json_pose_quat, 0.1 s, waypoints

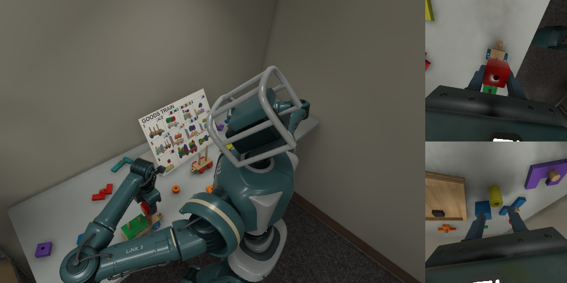R 355 -566 73, 15 -54 -83, 96 28 0, 49. L 329 185 127, 0 0 -100, -98 20 0, 44. Base. Camera -111 532 938, 37 -65 -66, -83 -55 8
{"right": {"position": [0.355, -0.566, 0.073], "rotation": [0.234, 0.575, 0.764, -0.176], "gripper": 0.049}, "left": {"position": [0.329, 0.185, 0.127], "rotation": [0.000, 0.631, -0.776, 0.002], "gripper": 0.044}, "base": [0.000, 0.000, 0.000]}

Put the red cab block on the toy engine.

{"right": {"position": [0.355, -0.567, 0.073]}, "left": {"position": [0.329, 0.186, 0.105], "rotation": [0.001, 0.626, -0.780, 0.002], "gripper": 0.035}, "base": [0.000, 0.000, 0.001]}
